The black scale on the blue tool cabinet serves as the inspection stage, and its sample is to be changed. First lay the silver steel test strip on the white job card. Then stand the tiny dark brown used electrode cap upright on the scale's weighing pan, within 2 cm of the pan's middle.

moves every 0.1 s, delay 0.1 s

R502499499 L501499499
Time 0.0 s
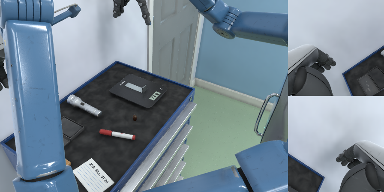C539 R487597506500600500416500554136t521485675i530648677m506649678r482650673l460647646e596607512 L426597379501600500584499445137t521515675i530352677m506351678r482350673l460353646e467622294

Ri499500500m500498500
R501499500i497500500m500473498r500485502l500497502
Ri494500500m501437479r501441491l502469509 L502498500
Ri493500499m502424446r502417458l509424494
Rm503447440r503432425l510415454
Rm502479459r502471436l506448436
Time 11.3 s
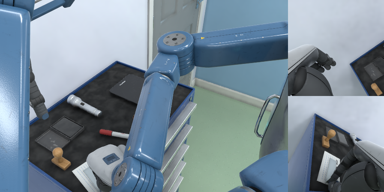C539 R470664351491599515447483583000t521556676i524578677m509564589r486561580l469560572e527594422 L431583353501600500584499446137t521515675i530352677m506351678r482350673l460353646e468598257

Rt500494501i499505501m500499511r500499507l501497508
Rt500495502m500500506r500499503l500499505
Rt500495502m499501505r500500503l500500504
Rt500494502m499500503l501500502
Rt500493501m500500503r500500503l501500502
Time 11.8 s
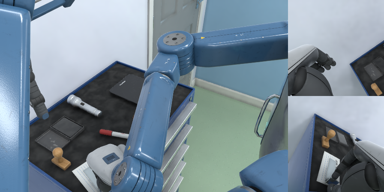C539 R470664351491599515447483583003t522550676i522586679m509563600r486558588l469557580e527594422 L431582353501600500584499446137t521515675i530352677m506351678r482350673l460353646e468598257

Rm500500503r500500503l501500502
R502496500t499491501i499501499m500500503r500500503l500500502e499495498
R502484501t499486502i499505500r500499502e497482499
R504471505500499500500t499482501i499508500r500499502l501499501e497472507
R507463518499497499500t500488500i499510500l501499501e500473524
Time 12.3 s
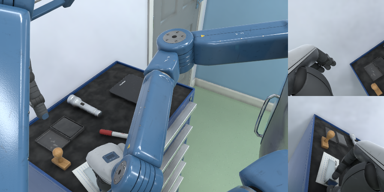C539 R470663351491599515447483583006t522546676i522586678m509563605r486558592l469557583e527591423 L431583353501600500584499446137t521515675i530352677m506351678r482350673l460353646e468598257

R510465533498494498500t501498499m500499500e505478543
R512477547498492498500t501503500e510482555
R514490554498491497500t500504500e516489562
R515497557497491496500e522493566
R515498556497491497500e526485565
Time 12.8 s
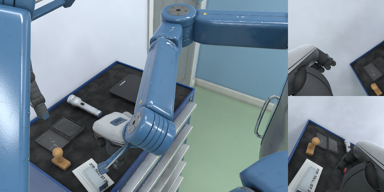C539 R475649369492599511437486577023t522535677i521597678m509562605r486557594l470555584e531580446 L431583353501600500584499446137t521515675i530352677m506351678r482350673l460353646e468598257

R516499555498490497500e529473561 Le500502501
R516498555498490496500e534474560
R516498555497490496500e540485560
R516499555497491497500e544495558
R515501554497491497500e547499554
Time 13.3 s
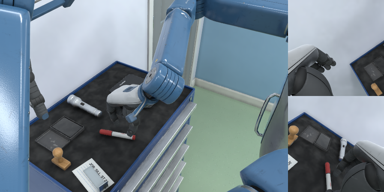C539 R483648398496600505423494564022t521536677i521597678m509562605r486557594l470555584e548569480 L431582352501600500584499446137t521515675i530352677m506351678r482350673l460353646e469598257

R514503551497492497500e548508549
R513509544498494498500
R511514535499496499500
R507516524499497499500
R506515516
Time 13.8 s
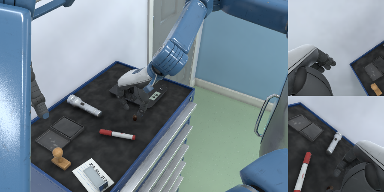C539 R489652423499600501415499553022t521536677i521597678m509562605r486557594l470555584e571572503 L431582353501600500584499446137t521515675i530352677m506351678r482350673l460353646e468599257

R503507508
R502501503
hold
hold
R500508501t500503500i500498500
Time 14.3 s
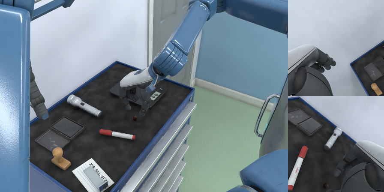C539 R491657427500600500415500552022t521536677i521597678m509562605r486557594l470555584e576575506 L431583353501600500584499446137t521515675i530352677m506351678r482350673l460353646e468599257

R498517502t500505499i500497499
R498520502t501515497i502487497m500500497r500500497l500500498e498510499
R500516502500500501500t500501500i500499500m500500501r499500500l500500501
R501511501t501506499i501495499m500500499r500500499l500500499
R502508500t500493502i499505502m500500502r500500502l500500501
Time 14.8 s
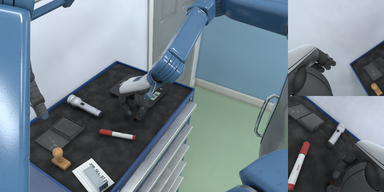C539 R489665428500600500415500552010t522544676i522591677m509562605r486557593l470555584e575578506 L431583353501600500584499446137t521515675i530352677m506351678r482350673l460353646e468599257

R502504500t500495501r500500501
Ri499504501
Rt500495501i499504501
Rt500496501i499504501l501500500
hold
R502500500t499496500i498504500
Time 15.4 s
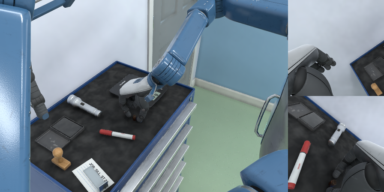C539 R489666428500600500415500552016t522540677i522592678m509562606r486557594l470556585e575580506 L431582353501600500584499446137t521515675i530352677m506351678r482350673l460353646e468599257

R502498500t499501500i499500500
Rt500506500i500496500
R501498500t500506500
Rt500506500i500495500
Rt500505500i500495500
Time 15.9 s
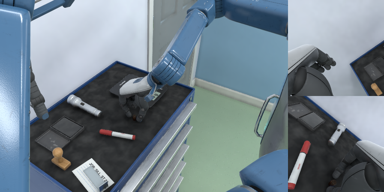C539 R489666428500600500415500552011t521544677i522590678m509562606r486557594l470556585e575580506 L431583353501600500584499446137t521515675i530352677m506351678r482350673l460353646e468599257

Rt500505500i500495500
Rt500505500i501495500
Rt500505500i501495500
Rt500502500i501495500
Rt500504498i500496498m500500499r500500499
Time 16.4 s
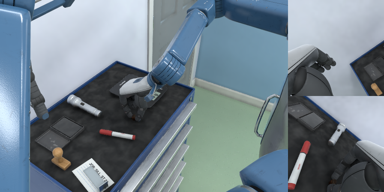C539 R489666428500600500415500552002t521550677i523584679m509562606r486557594l470556585e575580506 L431582353501600500584499446137t521515675i530352677m506351678r482350673l460353646e468599257

Rt501510496i501491496m500500496r500500496l500501497
Rt502516495i502486495m500499495l501500496
Rm500500495r500500496l501501496
Rm500500495r500500496l501501496
Rm500500495r500501496
